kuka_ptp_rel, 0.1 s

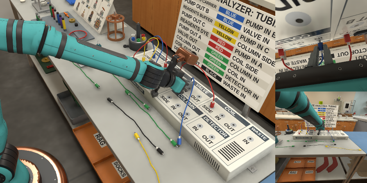R joints 28 7 111 73 17 -83, 798 -326 90, 84 -13 -52, 15 99 0, 14. Camera 105 -848 769, 48 59 -65, 78 -63 0

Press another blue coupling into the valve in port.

PTP_REL {A1 0.01, A2 0.10, A3 0.07, A4 0.50, A5 -0.03, A6 -0.53}
GRIP(0.0)
